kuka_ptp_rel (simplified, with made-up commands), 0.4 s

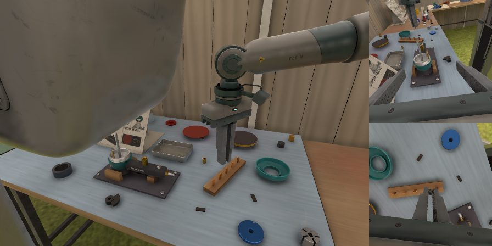R joints 75 37 -111 139 -121 81 -128, 354 -149 112, 0 0 -100, -82 58 -1, 11. L joints 56 87 -114 114 164 -43 41, 272 307 129, 0 -91 -41, -100 0 0, 128. Torso joints 872. Base. Camera -105 -228 431, 83 36 -42, 38 -92 -2

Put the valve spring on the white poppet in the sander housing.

R: PTP_REL {A1 0.03, A2 -13.02, A3 1.14, A4 -3.23, A5 2.51, A6 1.85, A7 -0.47}
R: GRIP(8.9)
L: PTP_REL {A1 0.02, A2 0.04, A3 0.00, A4 0.12, A5 -0.07, A6 0.10, A7 0.07}
